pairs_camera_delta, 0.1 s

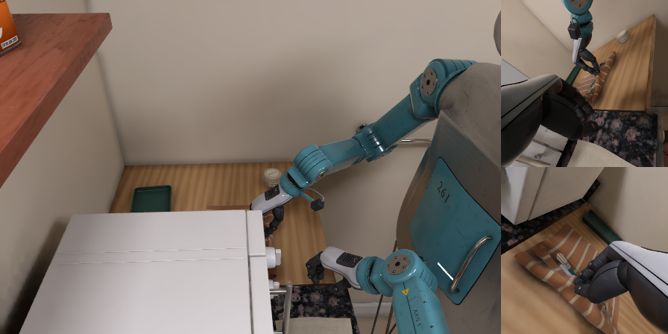R 41 162 1025, 1 80 60, -100 4 -3, 0, tips 13 40 123, 20 50 125, 4 50 123. L 159 241 851, -18 67 72, 72 59 -37, 18, tips 15 -31 125, 21 -63 126, 4 -63 125. Base. Camera 1704, 0 -80 -60

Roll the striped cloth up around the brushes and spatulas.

R: position x=+1 y=-2 z=-2 grip=+1 thumb thumb_x=+4 thumb_y=+16 thumb_z=-6 index index_x=-1 index_y=-15 index_z=-7 middle middle_x=+0 middle_y=-2 middle_z=-1 | L: grip=+1 thumb thumb_x=+0 thumb_y=+0 thumb_z=+0 index index_x=+0 index_y=+0 index_z=+0 middle middle_x=+0 middle_y=+0 middle_z=+0 | base forward=+0 left=+0 turn_left=+0.0
